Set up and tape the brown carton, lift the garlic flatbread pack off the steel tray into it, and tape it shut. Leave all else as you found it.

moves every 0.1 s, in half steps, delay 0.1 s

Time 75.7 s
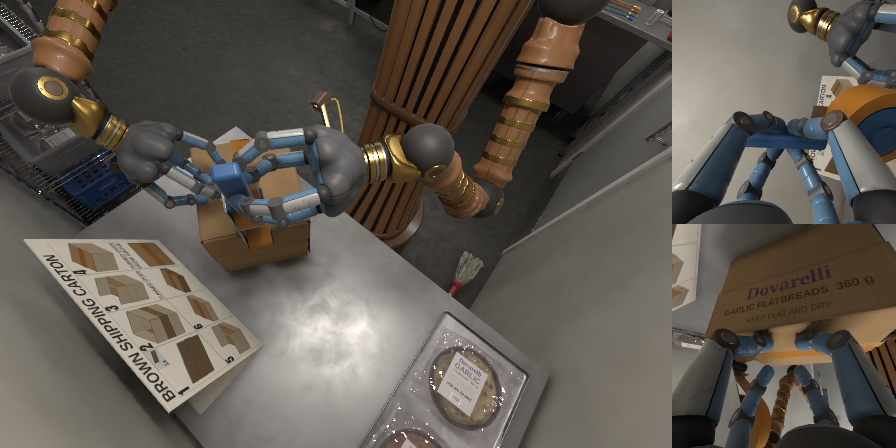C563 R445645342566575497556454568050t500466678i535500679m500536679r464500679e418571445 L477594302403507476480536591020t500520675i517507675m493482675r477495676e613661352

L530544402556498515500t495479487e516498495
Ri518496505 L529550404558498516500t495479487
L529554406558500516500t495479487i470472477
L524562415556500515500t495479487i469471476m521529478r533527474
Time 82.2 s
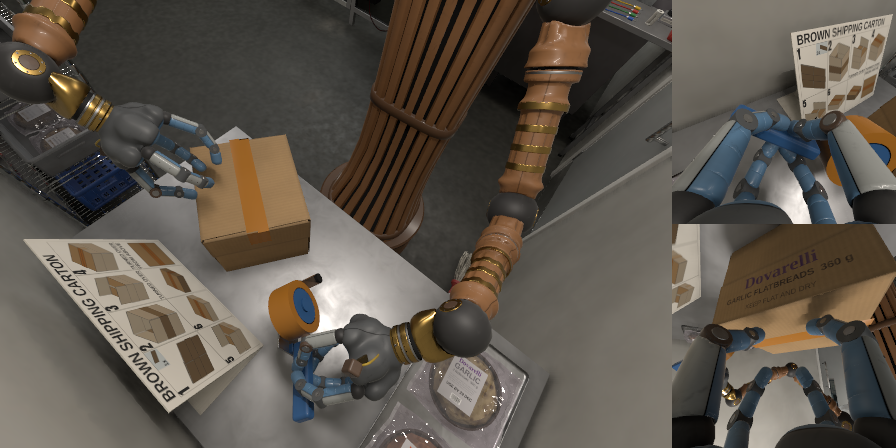C563 R440634346572569490561445557065t500455681i555497682m500540679r460500679e415571456 L503655253426565481436443552017t500518674i516514673m502482675r484487673e623646335

R442482553523546465500i489502498e492568560 L542556540497532434500
R444506554528544465500e499578552 L548548527492544443500
R450526554531540466500e503576537 L552544520492552450500t500478484i473468478r529530476
R453540552536536465500e509574524 L555544519494558452500i474470479m502531478r531529475
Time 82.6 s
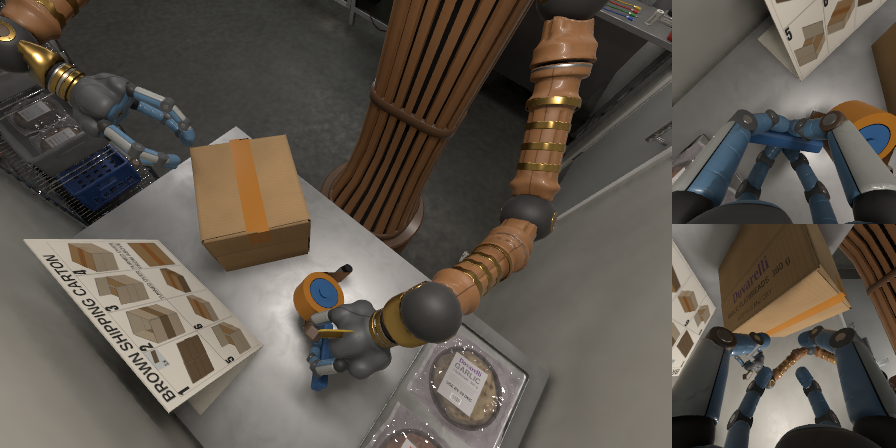C563 R427632357581552475558422524060t500460679i540500679m500540679r460500679e414586471 L513669261460591490435480573018t500519675i514511673m494482674r480491675e622636325

R453544550538534466500 L555542519497562455500i475471480m506531478
R453544550538534466500 L555540519502562459500i477473482m511531478r535526473
R455542551538532464500e514556509 L547540517505554464500
R459542552539528462500 L538538514507544471500t499478484i478474483m515531478
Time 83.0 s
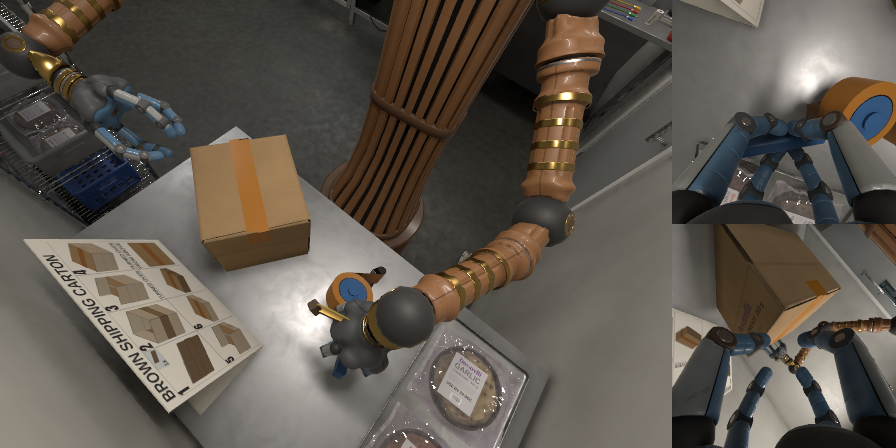C563 R416641368586538465535408485060t500460679i540500679m500540679r460500679e416599478 L525679265489599497471500596017t500519674i513507672m488482674r477494677e621628320

R469548545537526461500e520562496 L522536509507528483500t499478484m516531478
R486554538534524458500e525566499 L509536505506510494500t498478484m517531478r537524472
R513560527532522456500e533582502 L504538501t498478484m518531478
R530564520529522452500e540590506 L504538501t498478485
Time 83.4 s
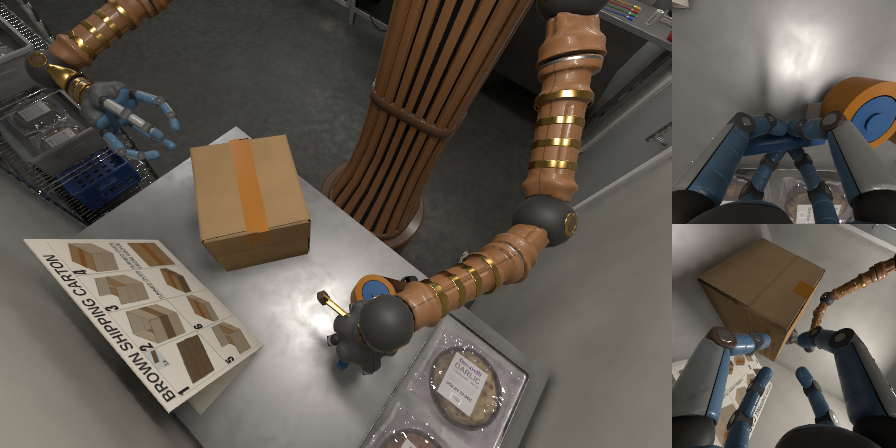C563 R410652377587521456499411455060t500460679i540500679m500540679r460500679e421614482 L529688266500600501487499599017t500519674i513506673m489482674r477494676e619628320

R537564516527518454500e545588503 L504536501t498478485m519532477
R536558513524514457500e544578499 L501534502t498479485m520532476
R525538508515510471500e529550494 L501526502t497479485
R511512504505504489500 L502510501t497479485m521533475
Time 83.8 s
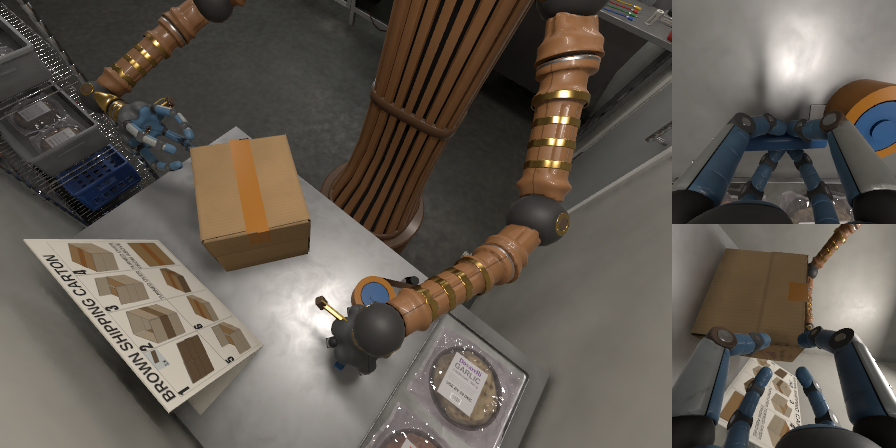C563 R417665380585501447464428441060t500460679i540500679m500540679r460500679e431630485 L529696267501600502487498599018t500518674i514506674m490481675r477493676e617630321

L504500501497502503500t497479485m522533475
Lt497479485
Lt497479485m523533474
R504498501 Lt496479485m524533474
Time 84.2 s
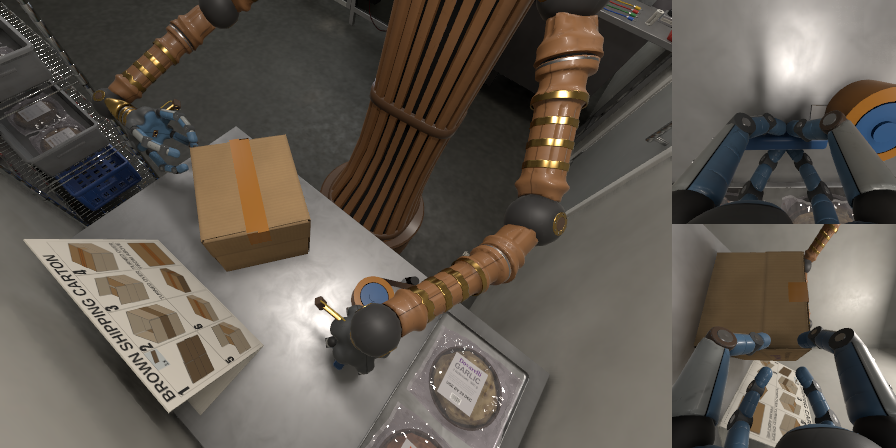C563 R417666380584500446462429440060t500460679i540500679m500540679r460500679e431631485 L529697267501600502487498599018t500518674i514505674m490481675r477493676e617630322

Lt496479485m525533474
Lt496479486m526533474
R506496500 Lt496479485
Lt496479485m527534473
R504498501 Lt495479486m528534473
Lt495479486
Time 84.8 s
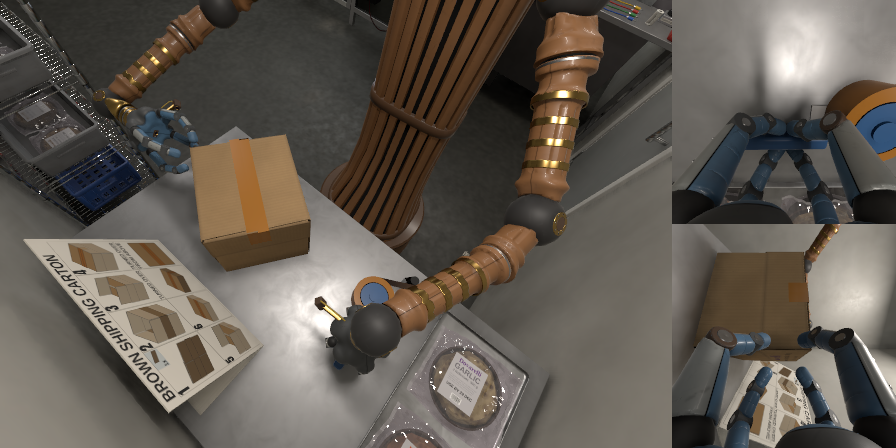C563 R417666380584500446462429440060t500460679i540500679m500540679r460500679e431631485 L529697267501600502487498599018t500518674i514505674m490481675r477493676e617630322

L502500499495500503500t497486491i482488487m517527482r529513481
Lt499497498i496496498m504506497r507504497
Lt500501500i501500500m500499500r499500500
L504498501t500501500i502499500
Lt500502500i502499500m501498500r499501500
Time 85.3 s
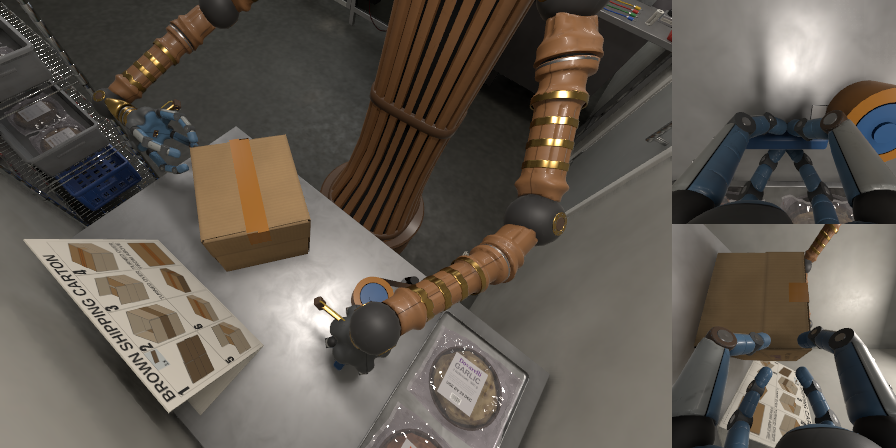C563 R417666380584500446462429440060t500460679i540500679m500540679r460500679e431631485 L529697266501600501486500599022t500520674i515507674m488479676r475492677e618630322

Li502499500m502498500r499501500
Lt500509501i512497501m504490500r493503500
Lt500519503i524495503m508481502r485505501
Lt500519504i521495504m510481502r482506502
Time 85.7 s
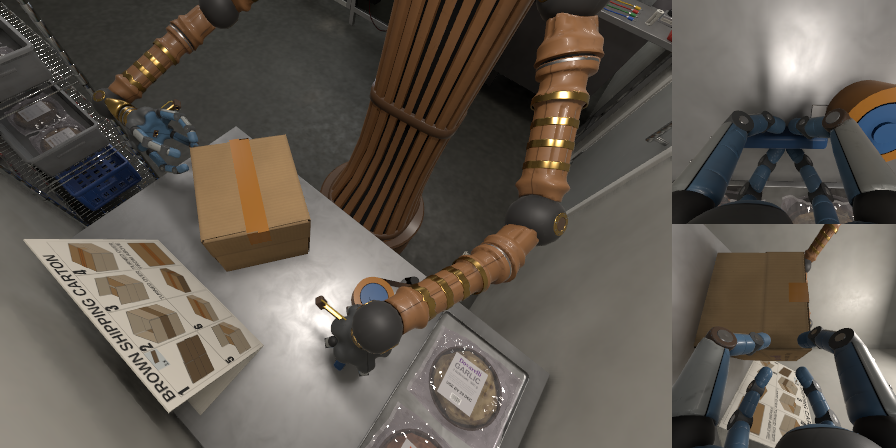C563 R417666380584500446462429440060t500460679i540500679m500540679r460500679e431631485 L529697266500600500487500599033t500526675i522505674m491474676r471494677e618631322

Lt500510503m507489502r490505502
Lm503497501r498503501
Lm501501501
hold
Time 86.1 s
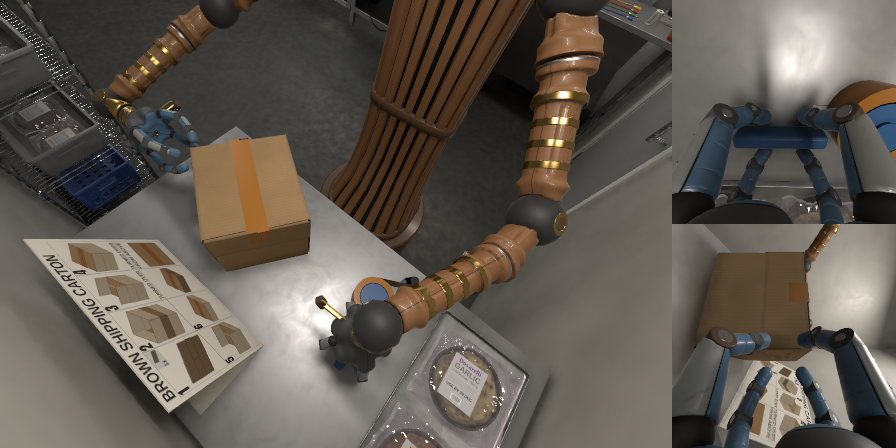C563 R417666380584500446462429440060t500460679i540500679m500540679r460500679e431631485 L529697266500600500487500599061t500540679i539501678m499460679r460500678e618631322

hold
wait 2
L502490501
L502460501
L504432501e500470481
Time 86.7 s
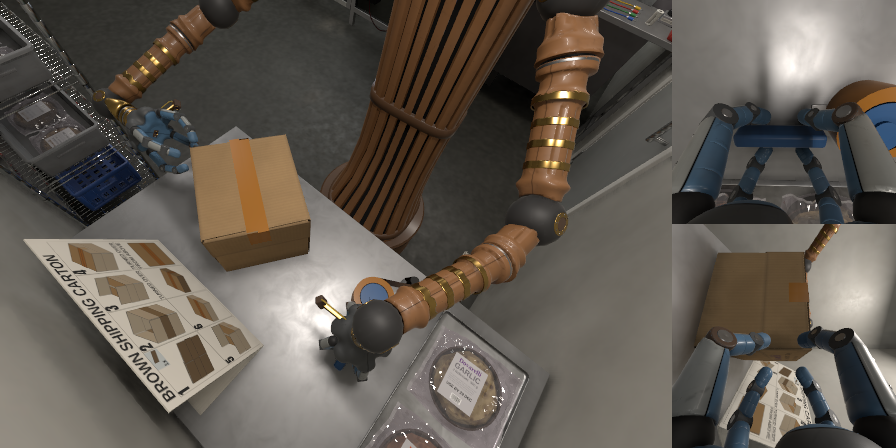C563 R417666380584500446462429440060t500460679i540500679m500540679r460500679e431631485 L529693266500600500487500599060t500540679i539501678m500460679r460500678e619630321

L504422499e500466479
L502430507503506505500e503476484
L497448524511520518500
L492466539517532532500
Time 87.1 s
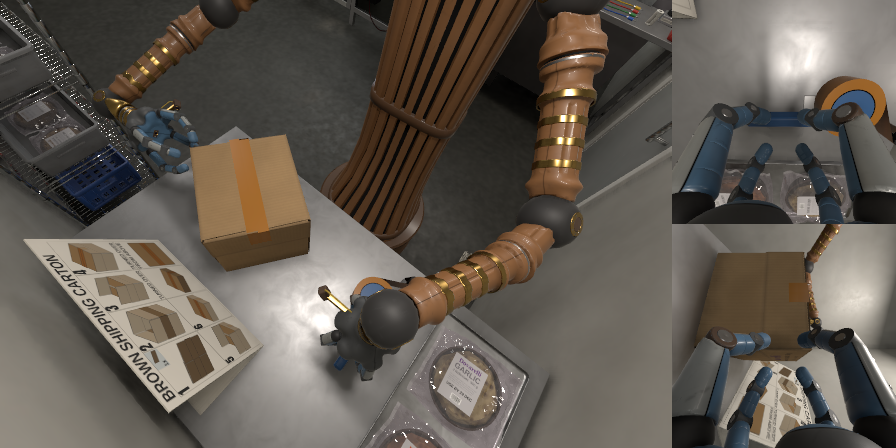C563 R417666380584500446462429440060t500460679i540500679m500540679r460500679e431631485 L528678269494600503494497600060t500540679i539501678m500460679r460500678e622626319

L489478551520542544500
L486482559520546552500
L486484560517546555500
L486484560512546558500e531552543
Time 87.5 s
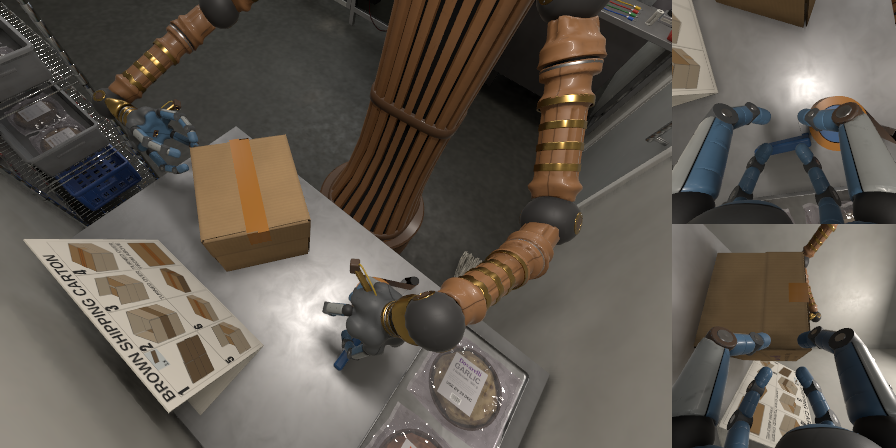C563 R417666380584500446462429440060t500460679i540500679m500540679r460500679e431631485 L524673282463590523531489595060t500540679i540500678m500460679r460500678e631637326

L486486559507544561500e526554550
L488488559504540562500e516558557
L488488559499536565500e508562563
L488490559497532566500e501562565
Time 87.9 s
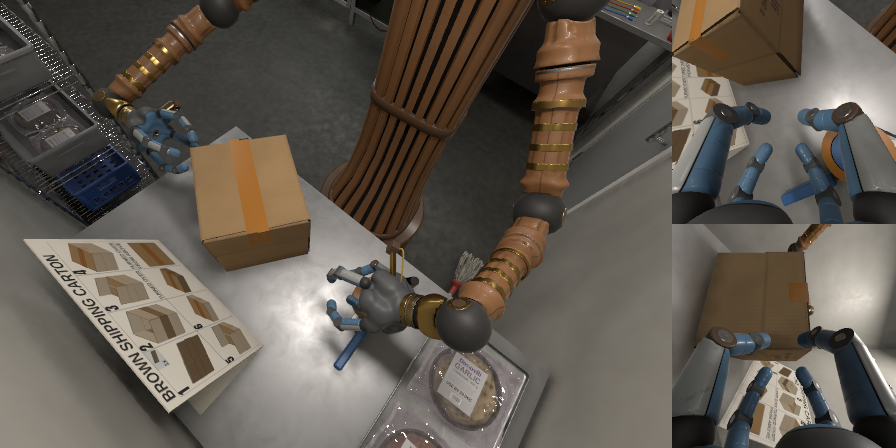C563 R417666380584500446462429441060t500460679i540500679m500540679r460500679e431631485 L520669295436566540559509580060t500540679i540500678m500460679r460500678e636650339

L483492562494528567500
L474494563493526569500
L469496566491520570500
L465500565490514572500
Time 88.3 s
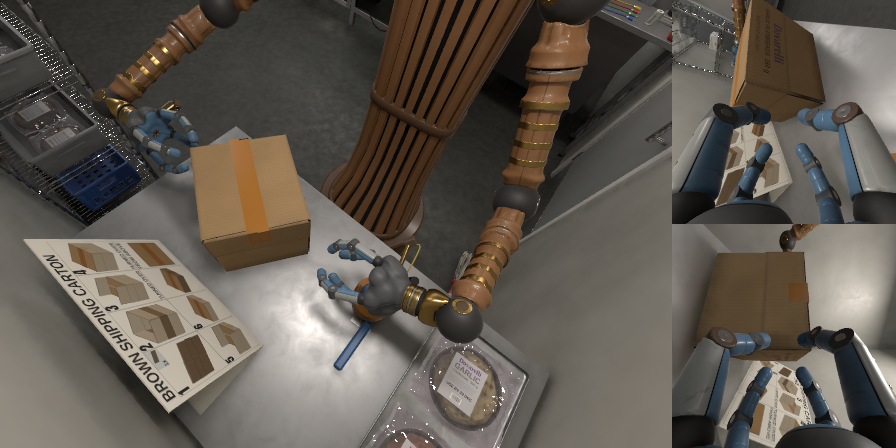C563 R417666380584500446462429440060t500460679i540500679m500540679r460500679e431631485 L514666309420531551559546566060t500540679i540500678m500460679r460500678e633663356

L465500565490510568500
L473500554491504558500
L487500529496500532500
hold
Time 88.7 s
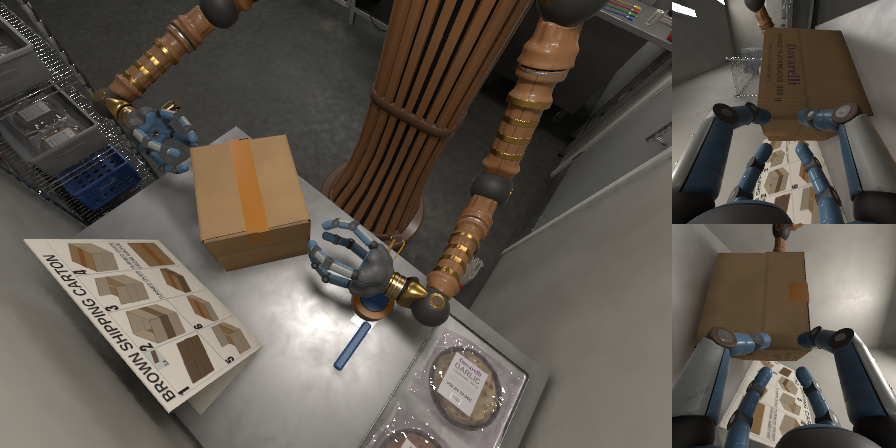C563 R417666380584500446462429441060t500460679i540500679m500540679r460500679e431631485 L507665320415501553538571560060t500540679i540500678m500460679r460500678e627670368

hold
hold
hold
hold
L503498503
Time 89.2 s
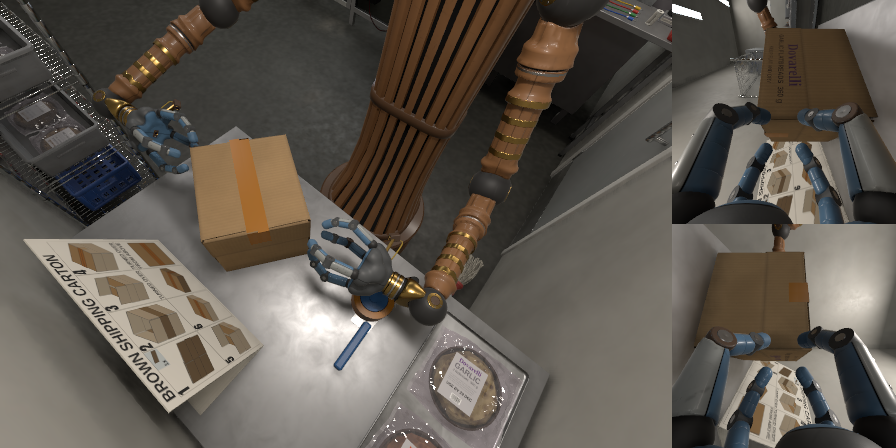C563 R417666380584500446462429440060t500460679i540500679m500540679r460500679e431631485 L507665320415500553538570560060t500540679i540500678m500460679r460500678e627670368

hold
L504498501499502502500
hold
L502500501500500500500
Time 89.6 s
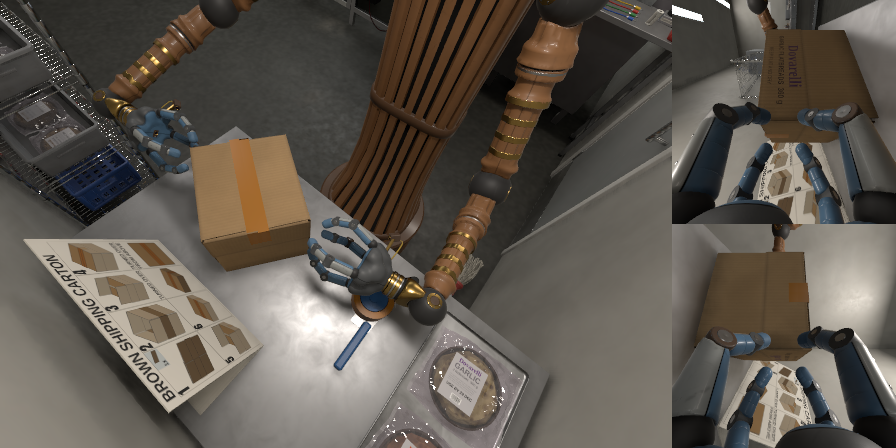C563 R417666380584500446462429441060t500460679i540500679m500540679r460500679e431631485 L507665320416500554538571559060t500540679i540500678m500460679r460500678e627670368

hold
R517496493 L488498513
R536496484 L468498528
R541498481500498500500 L462498534e490502505
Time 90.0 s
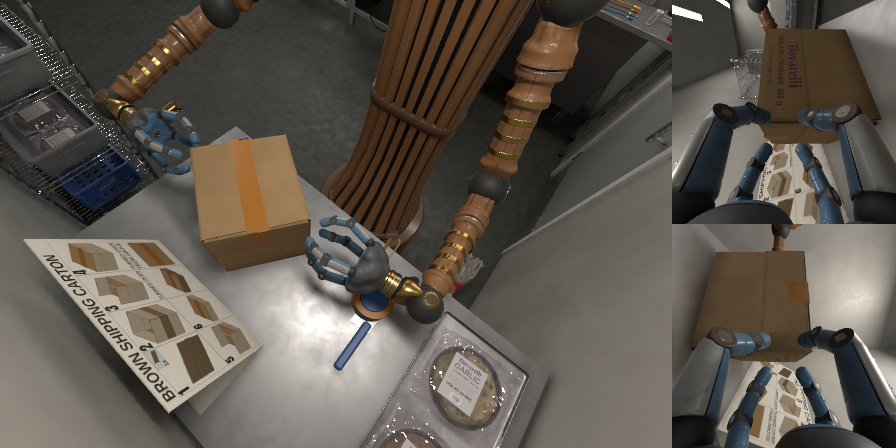C563 R421666378584500446462429440060t500460679i540500679m500540679r460500679e432632486 L504665323416500554538571559060t500540679i540500678m500460679r460500678e625671369

R536498484 L468498528500498500500e493502502
R529498486 L478500518
R522498488 L485498514i500499501
R519476491501500498500 L490476514502500501500m501500500
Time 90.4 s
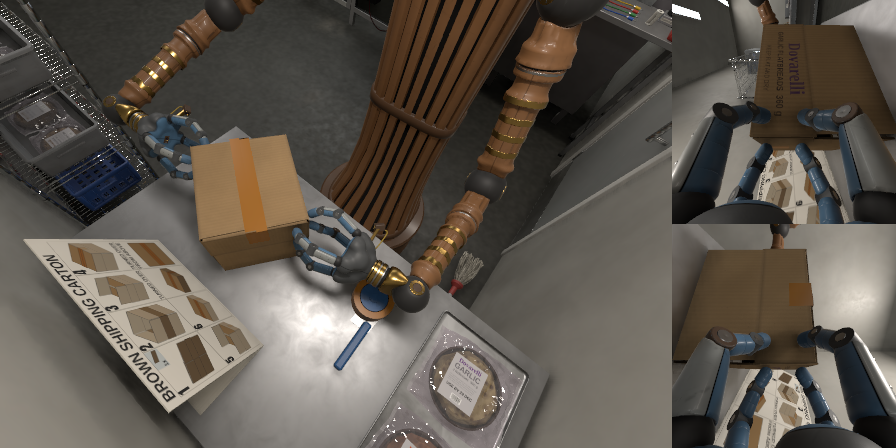C563 R426665375584500446462429440060t500460679i541498679m499540679r460501679e433634487 L498665327415500553538571560060t500540679i540502678m498460679r460499679e624671370

R517446493505500497500i499502500e503502511 L491446514505500497500
R516416495522500488500i499504500e493488523 L493420515521502486500m503500500r501502500
R518398497544500474500m503500500e480466531 L495404515542502473500i499496500m504500500r502503500
R520412496555500465500i499505500m504500500r502498499e475460526 L496418513557502465500t500499500i498495500m505501500
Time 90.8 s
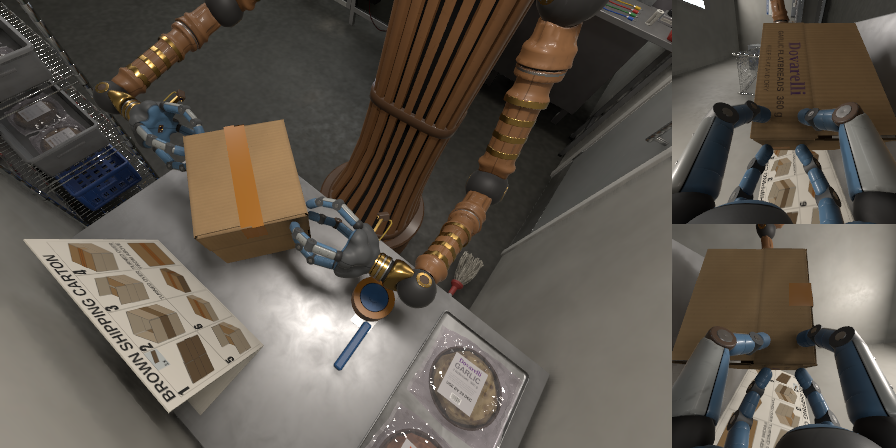C563 R426649375584500446455446429061t500460679i541497679m498540679r459501679e431631494 L498650327415501553544555571062t500541679i541502679m497459678r459498679e626670367

R520440496560500462500e488480511 L498444514562502462500t500498500i497497500m504502500
R519466493560498460500i498506500m505499500r503497499e506510495 L496468513562502462500t500495498i492497497m503506498r507502498
R517482493560498460500e514524488 L496484513562502462500i491498497m503508498r508502498
R519498493562500462500i498506500m506498500e514524488 L497500516561502464500t500495498
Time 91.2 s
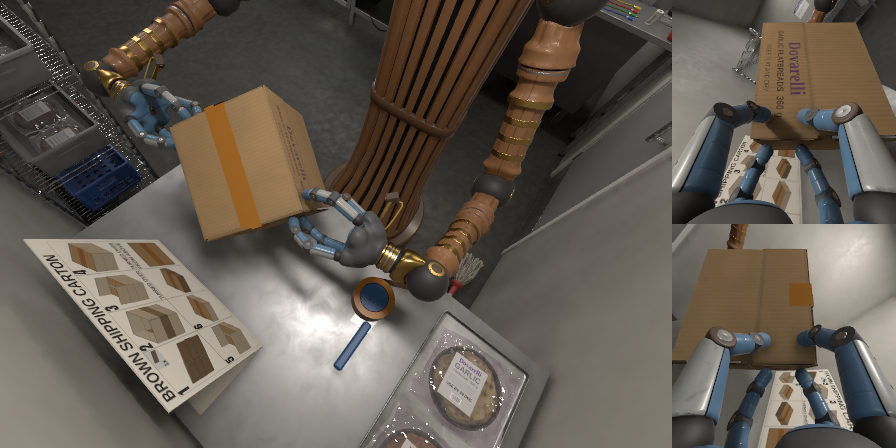C563 R427641376584500446446498416062t500460679i541498679m498541679r459502679e431630496 L499642327415501553553502585061t500540678i541503679m497459678r458498679e627669364

R518510495560500462500i498507500r503496499e510516488 L499510516561500464500
R520530496560498462500i497507500m506498499r504496499 L499528516564500463500
R519546493562498462500i497508500m506497499r504495499e504510480 L497546516564502463500m503507498
R517550493562498461500t500501499i496508500m507497499e506514479 L496548513563502465500
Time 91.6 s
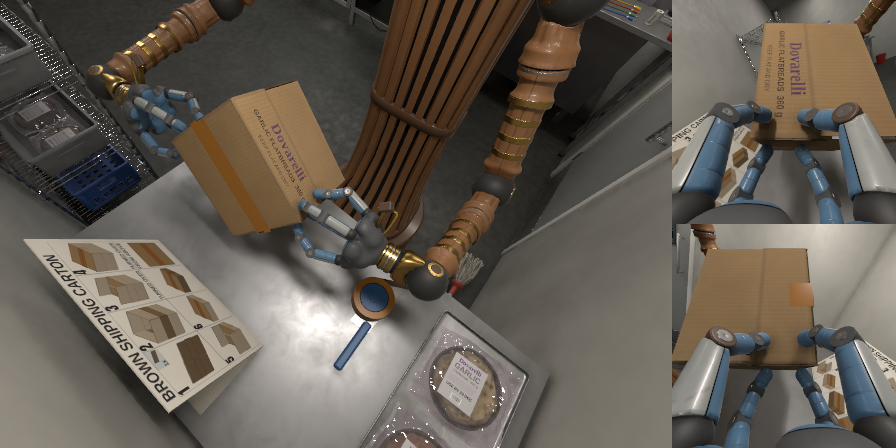C563 R428647376584500446454551428062t500460679i542498679m499542679r459502679e433632495 L500648328415501553545448573060t500539678i540503678m497460678r459497679e628670367

R519544493562498461500e503508482 L498540514563500465500
R521530494562498462500m507496499r504494499e506510487 L497528516562500462500
R520516496564498463500t500501500m506497499r502494499e501502490 L497514516562502462500e505498497
R521516494564498463500t500503499i493503498m502494498r505497498e502504486 L498514514562500462500e505498497
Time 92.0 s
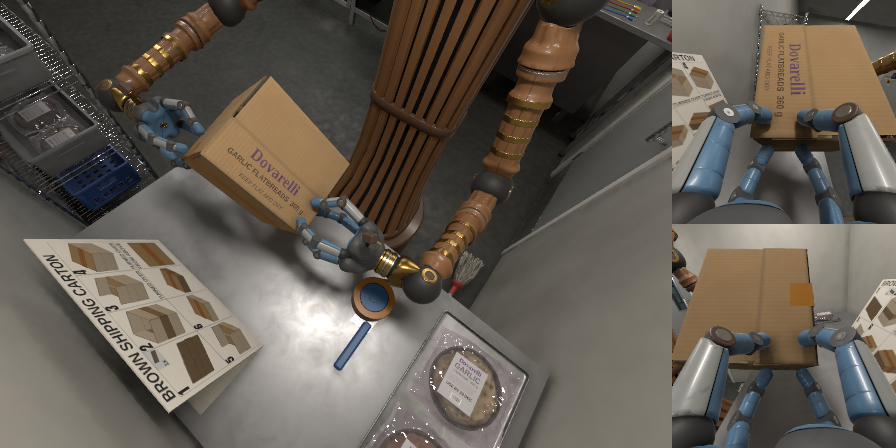C563 R428654376584499446476589462062t500460678i542498679m499542679r460502679e434634494 L501655329415501553523411538059t500539678i539503678m497460678r459498679e630671369

R521528494562498462500t500505499i491502497m501491497r508498498e503504482 L498524514562500462500e501500504
R521546494562496462500e500502479 L498542514562500462500e497504510
R519558493562496462500e507514471 L495556515562500462500e496506511
R518550495562498462500 L495548515561500464500e498504508
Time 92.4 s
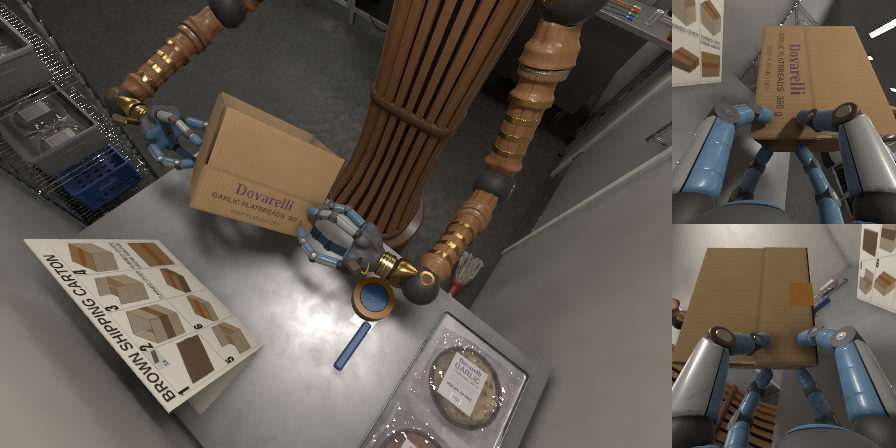C563 R429663376584499446506600507060t500460679i542498679m499540678r460502679e435636491 L502664330415501553494400492059t500539678i539503678m497460678r459498678e631671371

R520534496562498462500e502504486 L495530515562500462500
R522516496562498462500e505508489 L498514514562500462500
R522506496563498465500 L498506514560500462500
R518508497554500487500 L498506512538498459500
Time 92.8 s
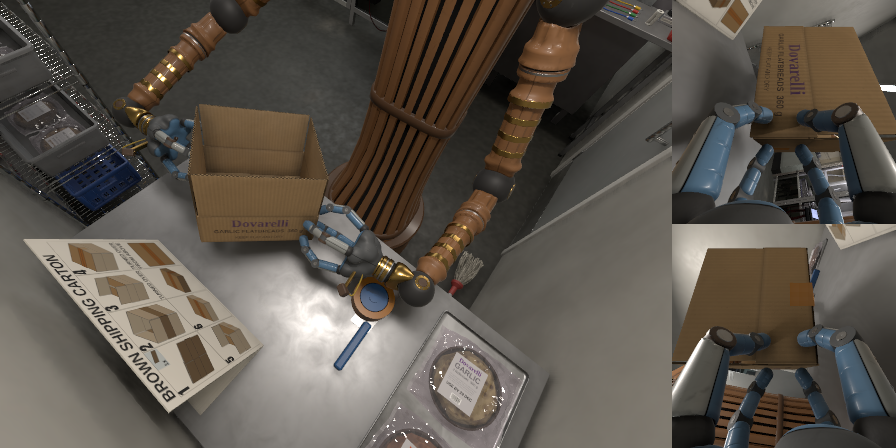C563 R429668376584500446533579551059t500461678i541498679m499540678r460502679e435636491 L503668331415501553467421449059t500538678i539503678m497460678r459497678e632672372

R513520500543500515500 L500516508505498458500
R508526500537500536500m501497499 L500526506482498455500
R506530500533498548500m500499500 L501532504473498452500e524472449
R506538500530498551500t500500501i501500501m500501501r503493500 L503538505470500449500t500498500m500501500
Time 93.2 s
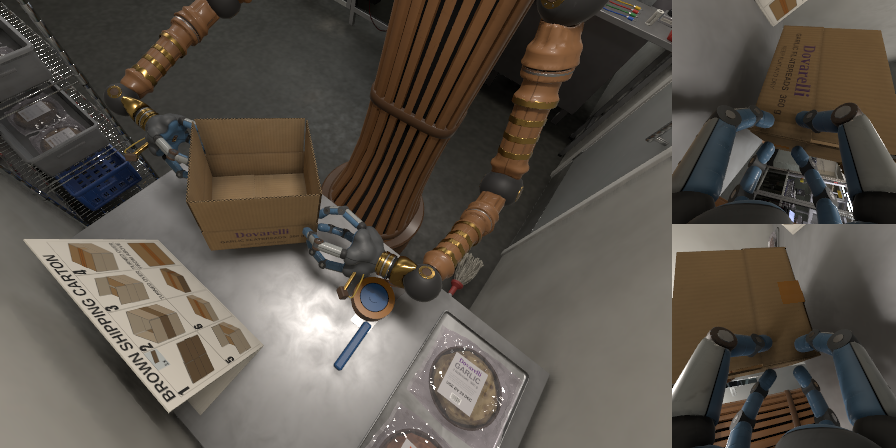C563 R428675377580532449519567572050t500464677i534500676m500534676r463507678e429626498 L505675330420532550443433452051t500536677i533500676m500466677r463491677e637668365

R506544500530498551500t500499501i502500501m500502501r501493500e464432510 L503546505469502451500t500500501i501500501m500500501r503509500
R506544500527498542500t500498501i503500501m500503501r500492500e469438499 L499544504473502458500t500501501i503500501m500498501r501509500
R507536498520498531500t500497501i503500501m500503501 L499538504478500468500
R502524501514498523500r500493500 L506526502486500479500t500503501i503500501m500497501r500509501
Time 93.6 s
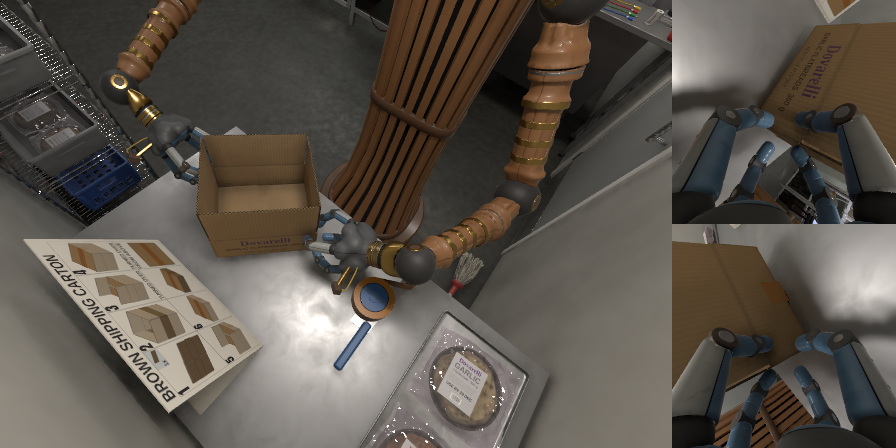C563 R427686378566563459500555584052t500465677i536500678m500536677r462506678e423614500 L506686329434564541424446463052t500536677i535500677m500465678r463493677e639662355

R496510507508500515500t500497501i502500501m500502501r500494500 L513512498491502487500i503500501r500507501
R487494515505500510500t500498501 L522496490492502491500t500501501m500498501r500506501
R477480520505498510500t500498501i503500501m500503501r499498501e483460501 L530480484494500492500t500502501i504500501m500496501r498503501
R478462516505500510500e479444502 L527466485495500490500
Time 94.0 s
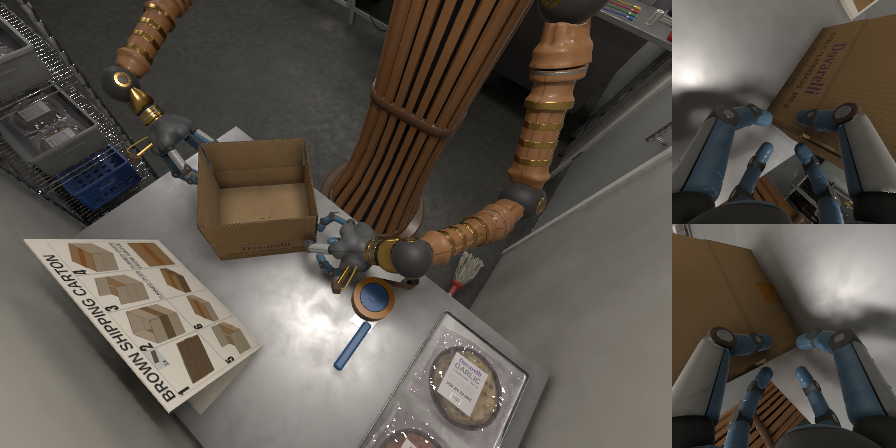C563 R424686381560571462495550587057t500461678i538500678m500538678r461500678e421608501 L510686327440571538420450467057t500539679i538500678m500462679r462500678e640660352

R486450510505500510500e482446503 L518452489492500491500e479494487
R491446510507500511500 L513444491492500491500m500499500r499500500e439524521
R491446510507500511500 L510446495495500490500e415534537
R491446508505500510500 L509450497495500490500e413526532
